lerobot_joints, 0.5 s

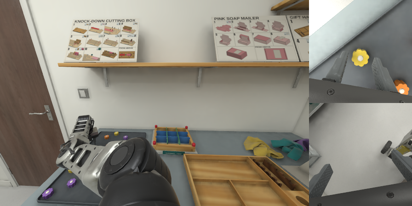R joints 145 54 -122 120 -52 115 -169, 272 -289 326, -32 -34 -88, -73 68 0, 110. L joints -60 36 104 42 -132 77 12, -272 732 45, -12 23 -97, 89 46 0, 45. Torso joints 467. Base. Head 80 18. Camera 56 92 524, 17 94 -31, 98 -17 0
{"right_j1.pos": 144.8, "right_j2.pos": 53.5, "right_j3.pos": -122.4, "right_j4.pos": 120.3, "right_j5.pos": -51.6, "right_j6.pos": 115.5, "right_j7.pos": -168.7, "right_grip.pos": 100, "left_j1.pos": -60.4, "left_j2.pos": 35.7, "left_j3.pos": 103.8, "left_j4.pos": 42.2, "left_j5.pos": -132.5, "left_j6.pos": 77.0, "left_j7.pos": 12.0, "left_grip.pos": 41, "t1.pos": 466.5, "forward.pos": 0.0, "left.pos": 0.0, "turn_left.pos": 0.0, "pan.pos": 80.0, "tilt.pos": 17.9}

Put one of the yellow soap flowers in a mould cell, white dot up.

{"right_j1.pos": 144.8, "right_j2.pos": 53.5, "right_j3.pos": -122.4, "right_j4.pos": 120.3, "right_j5.pos": -51.6, "right_j6.pos": 115.5, "right_j7.pos": -168.7, "right_grip.pos": 100, "left_j1.pos": -58.8, "left_j2.pos": 36.4, "left_j3.pos": 102.0, "left_j4.pos": 39.0, "left_j5.pos": -132.6, "left_j6.pos": 73.9, "left_j7.pos": 11.0, "left_grip.pos": 41, "t1.pos": 466.6, "forward.pos": 0.0, "left.pos": 0.0, "turn_left.pos": 0.0, "pan.pos": 79.9, "tilt.pos": 17.9}
